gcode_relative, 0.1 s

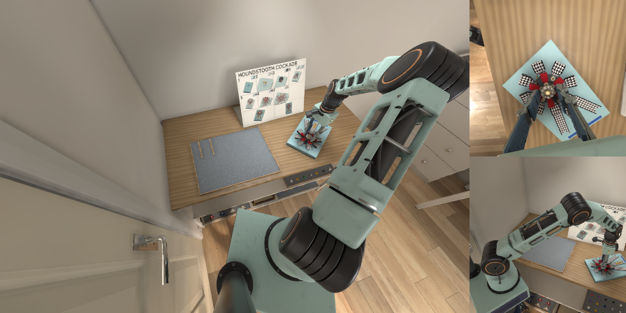R 601 -133 64, 0 0 -100, 76 65 0, 41. Base. Camera -14 150 731, 50 11 -86, 22 -98 0

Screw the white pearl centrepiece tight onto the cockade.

G91 G1 X0.2 Y0.4 Z-0.2 A0.2 B0.1 C4.7 S40.8
